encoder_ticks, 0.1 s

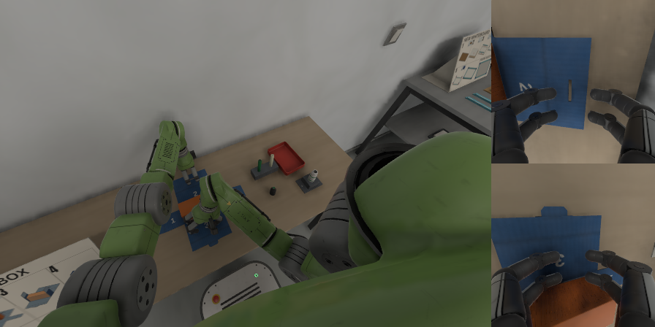R joints -26 -25 40 93 156 122 79, 362 22 22, 0 34 -94, 2 94 34, 34, tips 19 -25 134, 18 25 135, -18 25 135, -18 -25 135. L joints -21 45 19 19 148 109 -15, 593 -10 15, -13 0 -99, 99 -1 -13, 44, tips 18 30 131, 18 -30 131, -18 -30 131, -18 30 131. Torso joints 717. Base. Camera 97 -32 752, 50 -25 -83, -45 -89 0
1756,1766,2505,3105,3818,3442,2944,34,19,-25,134,18,25,135,-18,25,135,-18,-25,135,1812,2558,2259,2268,3729,3289,1873,44,18,30,131,18,-30,131,-18,-30,131,-18,30,131,717,0,0,2048

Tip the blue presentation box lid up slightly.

1756,1770,2497,3101,3825,3428,2949,47,19,-31,132,18,31,131,-18,31,131,-18,-31,130,1812,2567,2241,2267,3736,3274,1880,44,18,30,131,18,-30,131,-18,-30,131,-18,30,131,717,0,0,2048
